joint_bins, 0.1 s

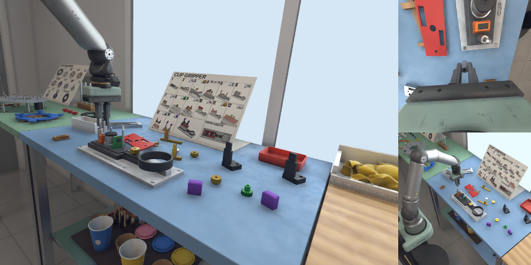R joints -17 24 -5 108 3 48 101, 509 109 71, 0 0 -100, -100 0 0, 14. Torso joints 475. Base. Camera 116 -573 246, 79 56 -25, 59 -80 8

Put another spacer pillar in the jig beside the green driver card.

133 120 126 129 128 134 121 1 128 128 128 128
